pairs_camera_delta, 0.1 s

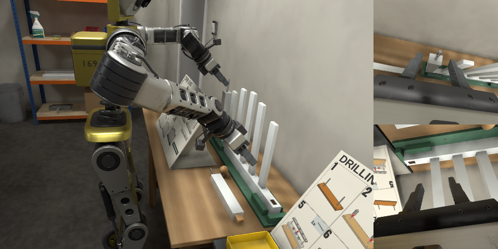R 183 96 812, 60 65 47, -30 -36 88, 53. L 150 -181 1107, 65 62 44, 21 42 -88, 56. Base. Camera 588, 5 -91 -41

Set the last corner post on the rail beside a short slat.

R: position x=-12 y=+5 z=+0 rotation rx=-5.3 ry=-6.6 rz=+0.6 | L: position x=-8 y=-31 z=+0 rotation rx=+0.0 ry=+1.6 rz=+1.3 | base forward=+0 left=+0 turn_left=+0.0
